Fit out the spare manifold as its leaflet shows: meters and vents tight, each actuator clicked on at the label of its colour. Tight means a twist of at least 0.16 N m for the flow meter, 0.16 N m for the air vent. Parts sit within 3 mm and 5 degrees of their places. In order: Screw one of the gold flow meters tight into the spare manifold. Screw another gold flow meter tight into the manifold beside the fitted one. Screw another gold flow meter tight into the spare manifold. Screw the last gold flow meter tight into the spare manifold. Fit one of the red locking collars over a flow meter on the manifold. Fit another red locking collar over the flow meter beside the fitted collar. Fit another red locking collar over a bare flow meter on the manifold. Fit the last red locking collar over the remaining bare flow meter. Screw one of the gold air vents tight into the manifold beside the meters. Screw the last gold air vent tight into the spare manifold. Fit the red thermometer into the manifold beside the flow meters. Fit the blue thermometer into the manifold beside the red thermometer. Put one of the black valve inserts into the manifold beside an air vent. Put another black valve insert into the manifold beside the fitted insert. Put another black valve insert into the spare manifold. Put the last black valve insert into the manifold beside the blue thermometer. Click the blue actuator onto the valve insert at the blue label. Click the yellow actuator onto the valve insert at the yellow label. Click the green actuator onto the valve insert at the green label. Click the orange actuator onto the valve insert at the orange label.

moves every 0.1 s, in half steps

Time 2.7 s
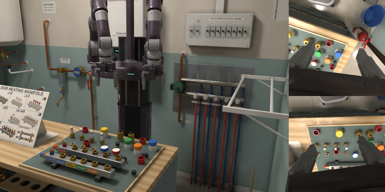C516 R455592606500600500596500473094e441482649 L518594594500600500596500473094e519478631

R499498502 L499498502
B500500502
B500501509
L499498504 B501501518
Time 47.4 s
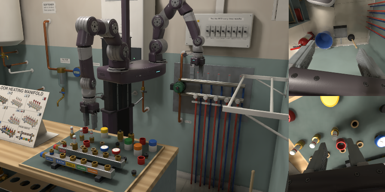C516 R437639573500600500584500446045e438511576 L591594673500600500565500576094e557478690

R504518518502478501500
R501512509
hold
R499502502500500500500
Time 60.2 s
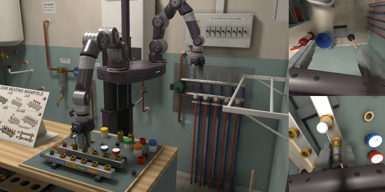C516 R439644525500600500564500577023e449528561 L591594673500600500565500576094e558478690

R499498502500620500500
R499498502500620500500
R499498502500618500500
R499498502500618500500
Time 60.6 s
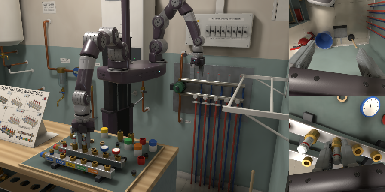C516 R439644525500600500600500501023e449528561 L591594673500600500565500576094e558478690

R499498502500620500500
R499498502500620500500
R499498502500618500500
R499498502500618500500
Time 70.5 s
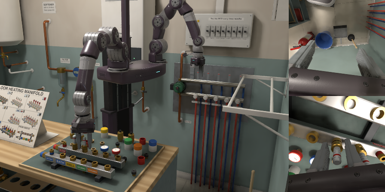C516 R439644525500600500400500495036e449528562 L591594673500600500565500576094e558478690

hold
R499498502500484500500
R500500500500456500500
R499498502500426500500
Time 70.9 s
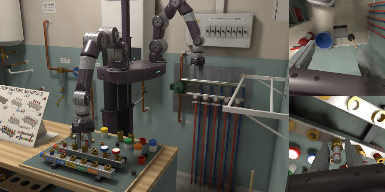C516 R439644525500600500402500481035e449528562 L591594673500600500565500576094e558478690

R501498503500400500500
R500496504500386500500
R499498504500382500500
R499498502501382498500
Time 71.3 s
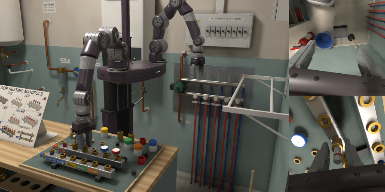C516 R439644525499600500443500418035e449528562 L591594673500600500565500576094e558478690

R499498502501382498500
R499496502500380500500
R501496503500380500500
R501496503500380500500
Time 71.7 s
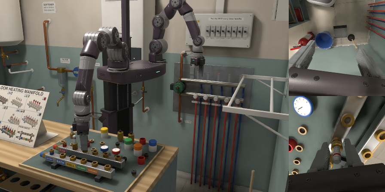C516 R439644525500600500526500403035e449528562 L591594673500600500565500576094e558478690

R501498503500382500500
R499498502500382500500
R499498502500382500500
R499498502500380500500
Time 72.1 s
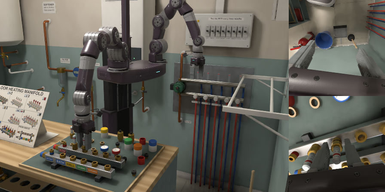C516 R439644525500600500590500456035e449528562 L591594673500600500565500576094e558478690

R500498504500380500500
R501498503500380500500
R501496503500382500500
R499496502500382500500
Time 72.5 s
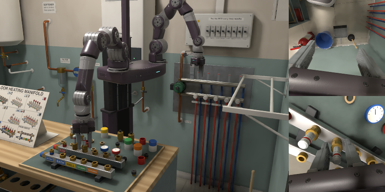C516 R439644525500600500592500539035e449528562 L591594673500600500565500576094e558478690

R499498504500380500500
R499498502500380500500
R501498503500380500500
R501498503500380500500
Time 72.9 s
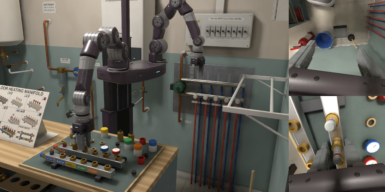C516 R439644525500600500529500596035e449528562 L591594673500600500565500576094e558478690

R500498504500382500500
R500498504500382500500
R501498503500382500500
R501498503498394499500
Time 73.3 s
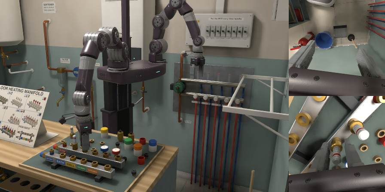C516 R439644525500600501447499585035e449528562 L591594673500600500565500576094e558478690

R499498502498420499500
R499498502500450500465
hold
R501496503
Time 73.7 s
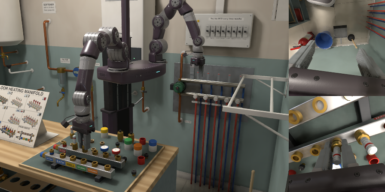C516 R439644525500600500418500557023e449528562 L591594673500600500565500576094e558478690

hold
R501496503500516500500
R501496503500542500500
R501496503500574500500
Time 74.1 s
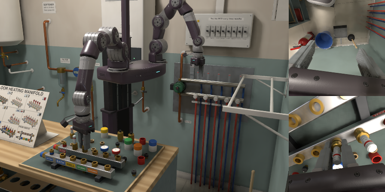C516 R439644525500600500426500567023e449528562 L591594673500600500565500576094e558478690

R501496503500600500500
R501496503500614500500
R501496503500618500500
R501496503500620500500
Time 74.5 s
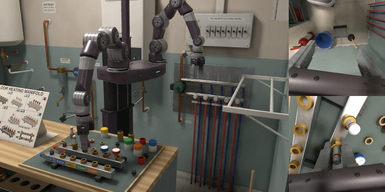C516 R439644525500600500495500600023e449528562 L591594673500600500565500576094e558478690

R500496504500618500500
R500496504500618500500
R500496504500620500500
R500496504500620500500
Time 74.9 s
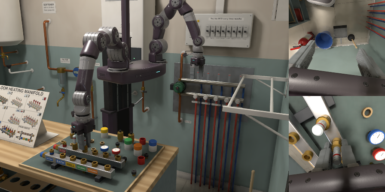C516 R439644525500600500572500569023e449528562 L591594673500600500565500576094e558478690

R500496504500620500500
R500496504500618500500
R500496504500618500500
R500496504500618500500
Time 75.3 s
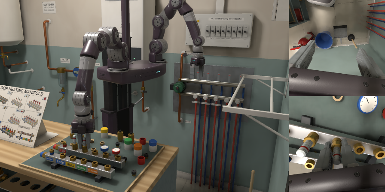C516 R439644525500600500600500491023e449528562 L591594673500600500565500576094e558478690

R499496504500620500500
R499496504500620500500
R499496504500620500500
R499496504500620500500
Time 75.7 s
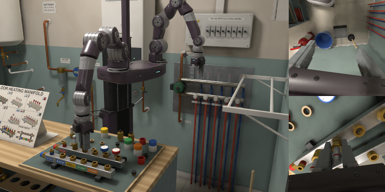C516 R439644525500600500558500418023e449528562 L591594673500600500565500576094e558478690

R500496504500620500500
R500496504500618500500
R500496504500618500500
R500496504500620500500
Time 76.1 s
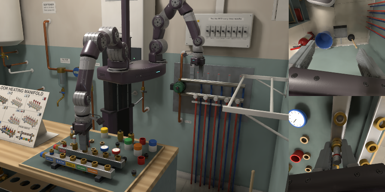C516 R439645525500600500476500403023e449528562 L591594673500600500565500576094e558478690

R500496504500620500500
R499496504500620500500
R499496504500620500500
R499496504500604500500
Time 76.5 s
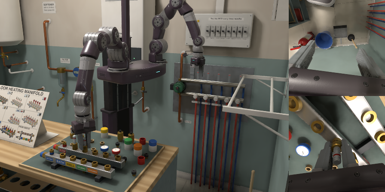C516 R439645525500600500410500456023e449529562 L591594673500600500565500576094e558478690

R499496504500580500500
R499496504500550500500
R499496504500522500500
hold
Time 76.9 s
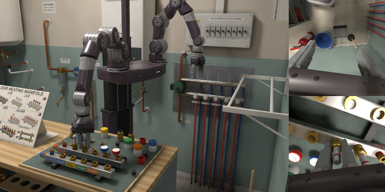C516 R439645525500600500400500494023e449529562 L591594673500600500565500576094e558478690

hold
R499496504500500500514
R499496504500500500512
hold
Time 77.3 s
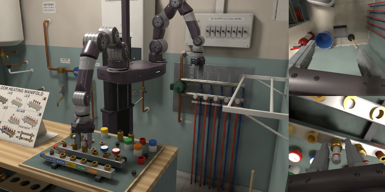C516 R438644525500600500400500495035e449529562 L591594673500600500565500576094e558478690

hold
R501498503500494500500
R501498503500472500500
R501498503498446499500
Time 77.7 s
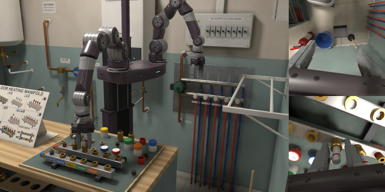C516 R438644525500600501401500487035e449529562 L591594673500600500565500576094e558478690

R501496503498418499500
R501496503500398500500
R501496503500388500500
R499498502500388500500
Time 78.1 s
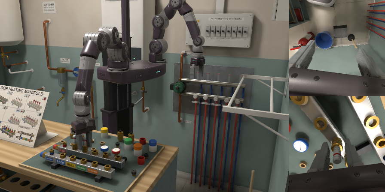C516 R439644525500600500431500427035e449528562 L591594673500600500565500576094e558478690

R499498502500388500500
R501498503500388500500
R500498504500388500500
R499498504500388500500
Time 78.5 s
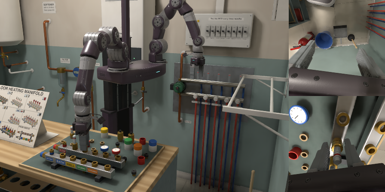C516 R439644525500600500505500400035e449528562 L591594673500600500565500576094e558478690

R499496502500388500500
R501496503500388500500
R501498503500390500500
R499498502500388500500
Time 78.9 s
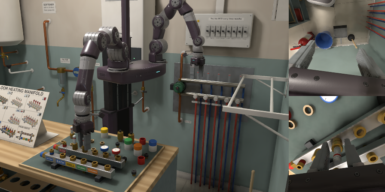C516 R439644525500600500576500435035e449528562 L591594673500600500565500576094e558478690

R499498502500388500500
R499498502500388500500
R499498502500388500500
R499496502500388500500
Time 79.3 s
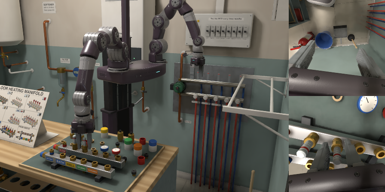C516 R438644525500600500599500510035e449529562 L591594673500600500565500576094e558478690

R501496503500388500500
R501498503500388500500
R500498504500388500500
R500498504500388500500
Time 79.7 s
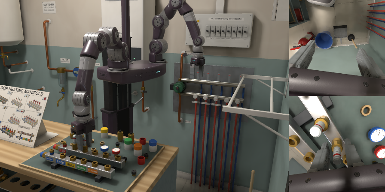C516 R439644525500600500561500579035e449529562 L591594673500600500565500576094e558478690

R500498504500388500500
R499498502500388500500
R499496502500388500500
R499496502498392499500
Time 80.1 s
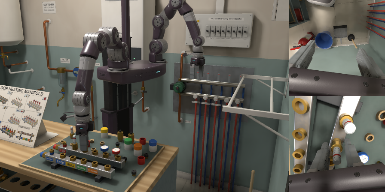C516 R438644525500600501485499599035e449529562 L591594673500600500565500576094e558478690

R501498503498412499500
R501498503500438500465
R501498503499468502500
hold
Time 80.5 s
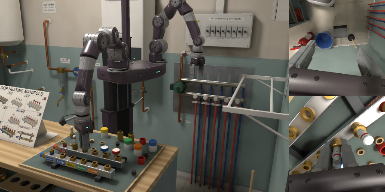C516 R439644525500600500441500581024e449529562 L591594673500600500565500576094e558478690

hold
R500498504500504500500
R500498504500528500500
R500498504500556500500
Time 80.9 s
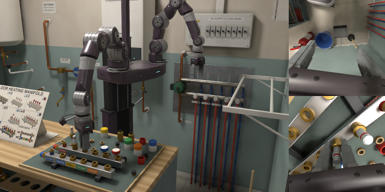C516 R439644525500600500447500585023e449529562 L591594673500600500565500576094e558478690

R500498504500584500500
R501498503500604500500
R501498503500612500500e498496493 Le500502500
R501498503500614500500
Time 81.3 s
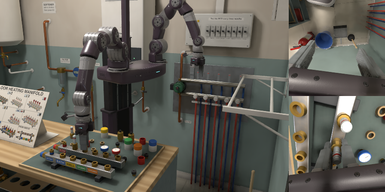C516 R439644525500600500514500599023e449528561 L591594673500600500565500576094e558478690

R501498503500614500500
R501498503500616500500
R501498503500614500500
R501498503500614500500
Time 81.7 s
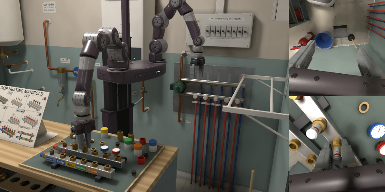C516 R439645525500600500582500557023e449528561 L591594673500600500565500576094e558478690

R501498503500614500500
R501496503500614500500
R501496503500616500500
R499498502500616500500
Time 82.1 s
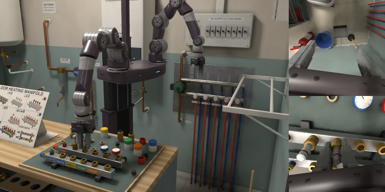C516 R439645525500600500598500478023e449528561 L591594673500600500565500576094e557478690

R499498502500614500500
R499498502500614500500
R499498502500614500500
R499498502500614500500
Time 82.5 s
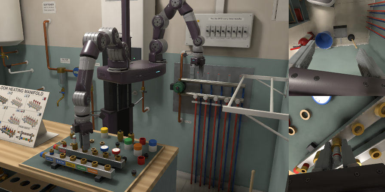C516 R439645525500600500550500413023e449528561 L591594673500600500565500576094e557478690

R499498504500614500500
R499498504500616500500
R499498504500618500500
R500496504500612500500
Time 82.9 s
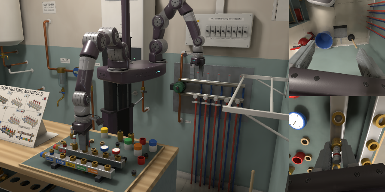C516 R439645525500600500471500404024e448528561 L591594673500600500565500576094e557478690

R501496503500592500500
R501496503500564500500
R501496503500536500500
hold
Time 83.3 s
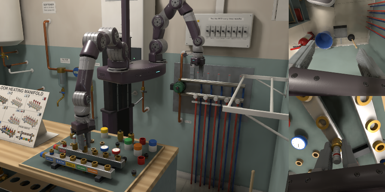C516 R439645525500600500430500429024e449528561 L591594673500600500565500576094e557478690

hold
R499496504500502500500
hold
R499496504500502500515
R499496504500502500514
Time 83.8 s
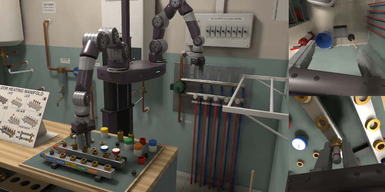C516 R439645525500600500429500430037e448528561 L591594673500600500565500576094e558478690

hold
R501498503
R501496503
R501488503
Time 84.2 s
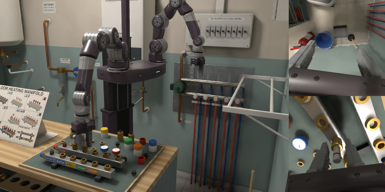C516 R439644525500600500428500430037e448528561 L591594673500600500565500576094e557478690

R501474503
R501452503
R500436504500498500500
R498436510500492500500
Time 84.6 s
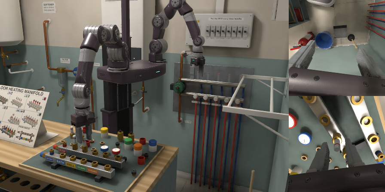C516 R439634525500600500429500430037e449521563 L591594673500600500565500576094e558478690

R495444524500484500505
R486458550500460500500
R476468576502436501500
R467482601502418501500
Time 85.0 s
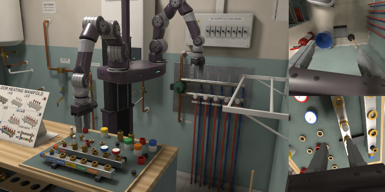C516 R435626537500600500456499410042e448510570 L591594673500600500565500576094e557478690

R466496615502408501500
R465508623503402499500
R465516623503402499505
R465526622502402501500
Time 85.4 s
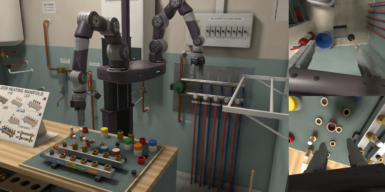C516 R428628561500600499524499403047e440505579 L591594674500600500565500576094e557478690

R467536618502406501500
R474542599502420501497
R480546578500438500500
R488540549500460500500e476536523 Le500498500
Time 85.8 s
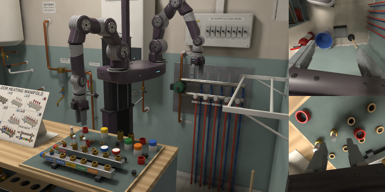C516 R423638580500600500570499428044e428510585 L591594674500600500565500576094e557478690

R492528522500480500500e499530525 Le500498500
R495516507502492501500
R499508502
hold
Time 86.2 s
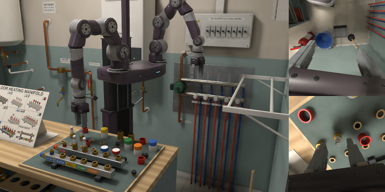C516 R422641582500600500574500432044e428515588 L591594674500600500565500576094e558478690

hold
hold
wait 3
R502500501
R500502500
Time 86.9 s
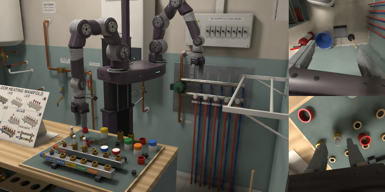C516 R422641582500600500574500432044e428515588 L591594674500600500565500576094e558478690

hold
hold
hold
R502512501
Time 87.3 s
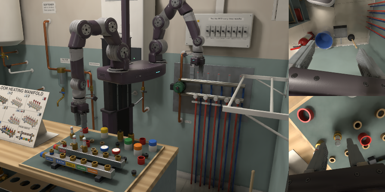C516 R422642581500600500574500432044e428515588 L591594674500600500565500576094e558478690

R503526499
R501542498
R500552500
R499552502
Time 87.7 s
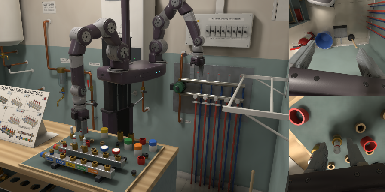C516 R422652581500600501574500432044e428523587 L591594673500600500565500576094e558478690

R502542501
R502528501
R501516503497500501460
R499506502497500501460
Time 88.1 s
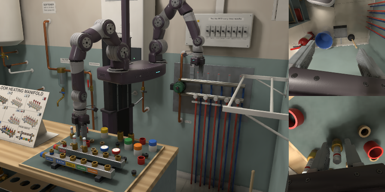C516 R422657581500600500574500432024e428530587 L591594673500600500565500576094e558478690

R499500502500500500465
hold
hold
R502488501
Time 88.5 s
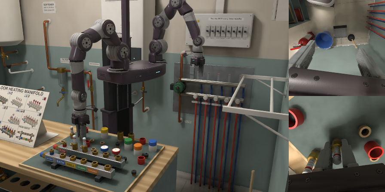C516 R422657581500600500574500432023e428531587 L591594673500600500565500576094e558478690

R503474499500498500500
R504454489500488500500
R509440476500472500500
R523432451500442500500
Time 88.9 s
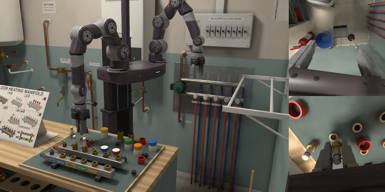C516 R423647577500600500582500443023e429522586 L591594674500600500565500576094e558478690

R536434432500420500500
R533452440500428500500
R526474459501450498500
R518482468501462498500e502482456 Le500502500
